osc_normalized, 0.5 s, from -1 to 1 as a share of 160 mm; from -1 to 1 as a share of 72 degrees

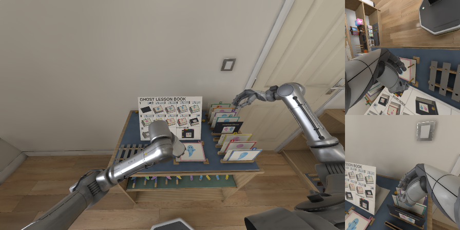R 600 -505 1066, 10 62 -78, 99 -11 4, 18, tips 16 33 134, 25 68 136, 7 68 135, -11 69 131. L 479 -96 930, 66 -5 -75, 60 64 49, 34, tips 14 -24 134, 25 -74 136, 7 -74 136, -11 -43 72. Base. Head -12 41. Camera 137 -21 1475, 73 -15 -66, -20 -98 0

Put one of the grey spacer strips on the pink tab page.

[0.058, -0.189, -0.070, -0.169, 0.033, -0.022, 0.65, 0.000, 0.000, 0.000, 0.000, 0.000, 0.000, 0.000, 0.000, 0.000, 0.000, 0.000, 0.000, 0.088, 0.109, -0.027, -0.052, 0.179, 0.174, 0.44, 0.001, -0.018, 0.000, 0.000, 0.000, 0.000, 0.000, -0.006, -0.002, 0.000, 0.000, 0.000, 0.000, 0.000, 0.000, 0.000, 0.000]
